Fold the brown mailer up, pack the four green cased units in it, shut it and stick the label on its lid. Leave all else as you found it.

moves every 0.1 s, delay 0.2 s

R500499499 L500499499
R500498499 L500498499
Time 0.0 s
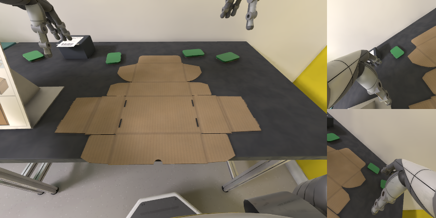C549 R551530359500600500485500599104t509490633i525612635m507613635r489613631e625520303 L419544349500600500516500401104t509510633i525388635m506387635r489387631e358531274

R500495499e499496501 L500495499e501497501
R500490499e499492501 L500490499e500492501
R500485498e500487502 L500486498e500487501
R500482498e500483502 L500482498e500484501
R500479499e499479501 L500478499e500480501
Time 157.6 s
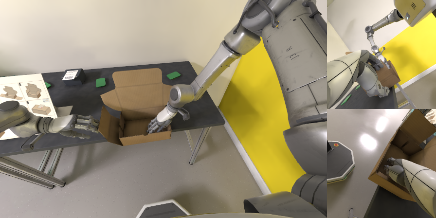C549 R506649341530595504405530489040t530605601i529655605m505666610r481657605e562521337 L422626322566574509426567490064t512489634i525409635m506409635r489408631e347580240

L528494504500500495500e510527505
Rm500496504 L529496504500500496500e511528505
L529497505501499496500e512527506
Rm500497503 L528498504501499497500e511522507
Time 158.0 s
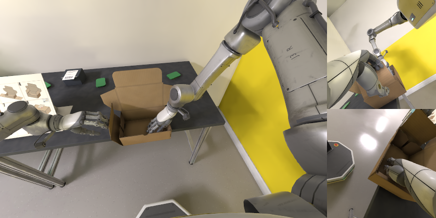C549 R506648341530595504405530489039t530605601i529655605m505666611r481657605e562521337 L432623323571570509430571490064t512489634i525409635m506409635r489408631e350588241

Rm500496503 L527501504500500500500e508513511
L526505504500500504500e505503515
Rm501495504 L522507503499500509500e500490518
Rm501494505 L517506502499500514500
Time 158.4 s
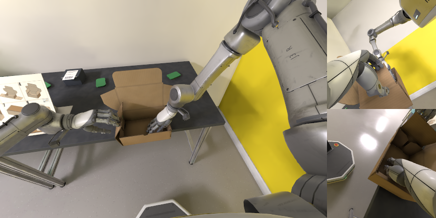C549 R506648341530595504405530489040t530605601i529655605m505666610r481657605e562521337 L444623325573568510433573490064t512489634i525409635m506409635r489408631e354596244

Rm501495505 L512506501498500517500
Rm501494506 L510506501498499518500
Rm501495506 L509506501498499519500m500501500
L508507500498500519500
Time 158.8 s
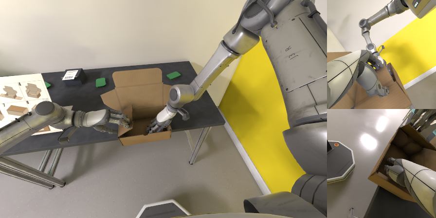C549 R506649341530595504405531489039t530605601i529655605m505665608r481657605e561521337 L451627327557582507419557489064t512489634i525409635m506408635r489408631e353585254

L506507500498500519500
Rm501494507 L506507500498500519500m500502500e505477526
Rm500494508 L504505500499500514500e505484520
Rm500493509
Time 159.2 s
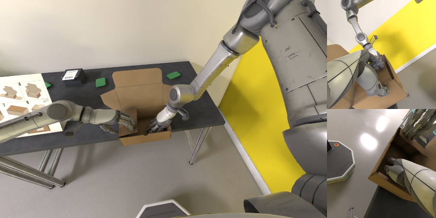C549 R506649341531595504405531489039t530605601i529655605m505666608r481657605e561521337 L453631327536593505408536487064t512489634i525409635m506408635r489408631e353577262

Rm500492510
Rm500494508
Lt500499500i500501500
Rm501495505 L501502500499500501500t501496500i500504500m500504500r500504500
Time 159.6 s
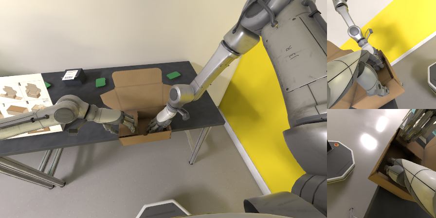C549 R506648341530595504405530489039t530605601i529655605m505666610r481657605e561521336 L453632327524597504404525487064t512489634i525409635m506409635r489408631e354572266

Rm501494506 L500504500499500503500t501495500i500505500m500505500r500505500
Rm501495506 L500507500500500505500t501495500i500505500r500505500
Rm500495506 L499509500500501506500t500501500i500505500m500505500r500505500
Rm500495505 L499510500499501506500i500505500m500505500r500505500
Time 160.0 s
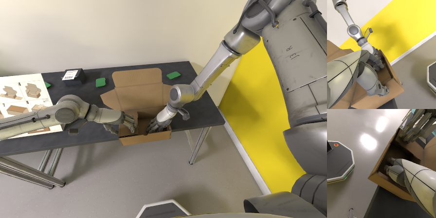C549 R506648341530595504405530489040t530605601i529655605m505666610r481657605e562521337 L453633327523597503404523486059t512487634i525413635m506410635r489412631e354573267

Rm500494506 L499511501499501506500i500505500m500505500r500505500
Rm500495505 L499512501499500506500i500505500m500505500r500505500
Rm500496504 L498512500500500506500t501491500m500501500
L498511499500500505500t501491500
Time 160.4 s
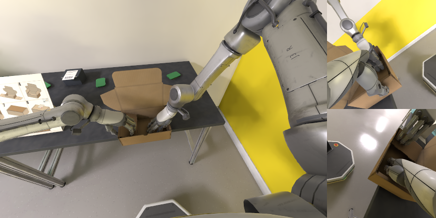C549 R506648341530595504405530489039t530605601i529655605m505665611r481657605e562521337 L452637327515599502402515488055t512487634i525417635m507415635r489418632e355573270

Rm500496503 L498511499500500503500t501490499i499503499m500501499r500503500
Rm500496503 L497512499500500503500t500494499i499504499m500504499r500504500
Rm500497502 L497511499500500503500t500495500i500505500r500504500
Rm500498500 L497507499t500497500i500504500m500503500
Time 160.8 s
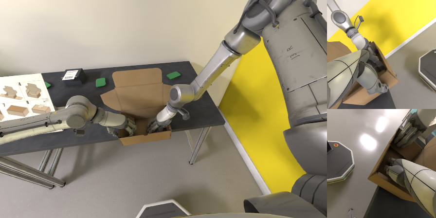C549 R506648341529595504405530489039t530605601i529655605m505664612r481657605e562521337 L451642327509600501401509488044t514479634i525421635m506417635r489421631e357575271

Rm500499499 L497503499500500501500t500497500i500504500m500502500r500502500
Rm500499498 L497500499t500497500i500504500m500503501r500503500
L498498499t500497500i500504500
L498497499t500496499i500506499m500503500r500503500
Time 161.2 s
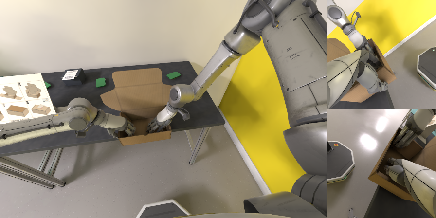C549 R506649340530595504405530489040t530605601i529655605m505667608r481657605e561521337 L450645327506600501401506487036t515474633i525424635m506421635r489425631e357576271

L498496498t500495499i499507499m500504499r500504500
Rm501496505 L498496498t500494499i499508499m500504499
L498496499t500493499
Rm501495507 L498496499t500492499i500508499m500503500r500503499
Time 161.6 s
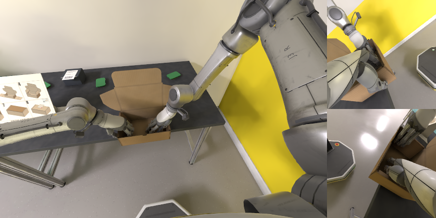C549 R506649340531595504406532489041t530605601i529655605m505669604r481657605e560521336 L449644327506600501401506488029t515471633i525426635m506425635r489428632e356575270

L499496499t500491498i500508498m500504500r500503499
Rm501494508 L499496499t500491498i499510498m500504500r500503499
Rm500494508 Lt500489497i499510497m500504499
Rm500493509 Lt500488497i499511497m500504499
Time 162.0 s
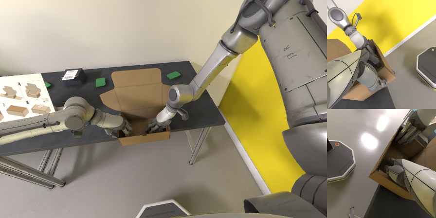C549 R506649340532595504406532489041t530605601i529655605m505669604r481657605e560520336 L448643327506600501401506488021t516467633i525430635m506429634r489431631e356574269

Lt500487496i499512497m500505499r500502499
Lt500485496m500505499
Rm500492510 Lt500484495i498513496m500505498
Lt500482494i498514495m500506498
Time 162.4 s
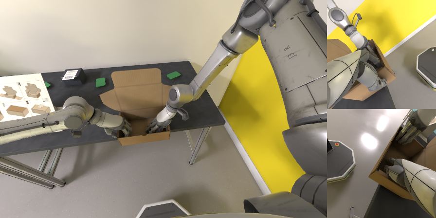C549 R506649340531595504406532489041t530605601i529655605m505669605r481657605e560520336 L448643327506600501401506487018t516466633i525432636m507432635r489433631e356574269

Rm500492510 Lt500481493i498515495m500507498
Rm500490512 Lt500480493i498516495
Rm500489513 L501498499t500479493
Rm500488514 L501497499t500478492i498517494m499507497
Rm500489512 L501496499t501476491i498518494m499508497
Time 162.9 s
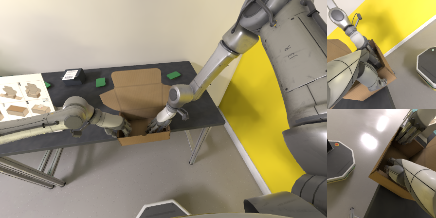C549 R506649340531595504406531489041t530605601i529655605m505669606r481657605e560521336 L448643327506600501401506487017t516466633i525432636m507432635r489433631e356574269

L501495500t501474491m499509497
Rm500488512 L501495500t501473490i498519494
Rm500490511 Lt501472489i498520493r500502500
Rm500489512 L502496499t501471488i497521492m500510496
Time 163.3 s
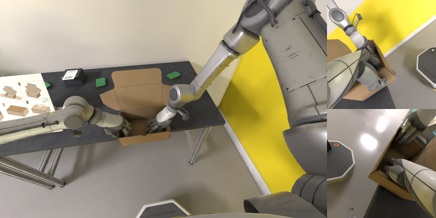C549 R506648340530595504405530489040t530605601i529655605m505668608r481657605e561521336 L448642327506600501401506487017t516466634i525433636m506433635r489433630e356574269

Rm500488512 Lt501470488
Rm500486513 L501497499t501469487r500502500
Rm500486513 Lt502467486i497522492m500510496r500503499
Lt501467485i497522491m500511496
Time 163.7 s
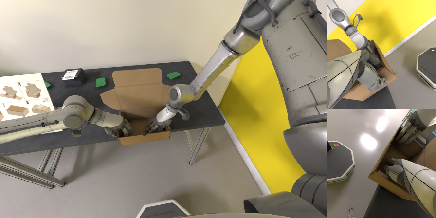C549 R506648340530595504405530489040t530605601i529655605m505667608r481657605e562521336 L448641327506600501401506487015t516465634i525434636m506434635r489434631e356573269

Rm500487513 Lt501467485i497522491r500503499
Rm500487513 Lt501466484i498522491m499510496
Rm500487512 Lt501468484i499520491
Rm499489511 Lt501467483i496521490m499510496r500501500
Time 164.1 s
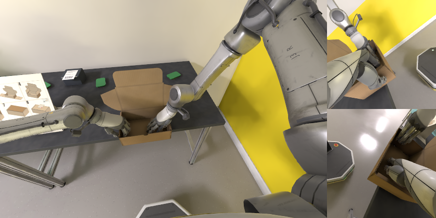C549 R506648340529595504405530489039t530605601i529655605m505664611r481657605e562521336 L448642327506600501401506488003t517459632i523440635m507439634r489437630e356573269

Lt501467483i491519491m500509496r500501500
R504494499500499495500 Lt500470486i490517493m500507497
R506481501m499490510 Lt500472488i490515494m500505498
R504474503500499498500 Lt499474489
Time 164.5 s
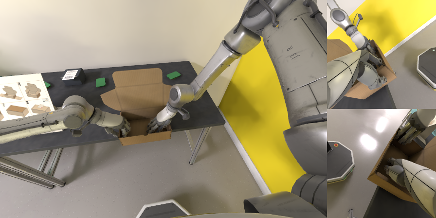C549 R506648340529596504405530488039t530605601i529655605m505664612r481657605e562520336 L448641327506600501401506486003t517460633i532441635m507441634r489439629e356573269

R501473503499499503500m500504496 Lt499476489i495515493
R498479504498500509500m501508492 Lt499477490r500501500
R497484505498502514500m501509491 Lt498477490
R496488506498503517500m500507493 Lt498478491i495514494
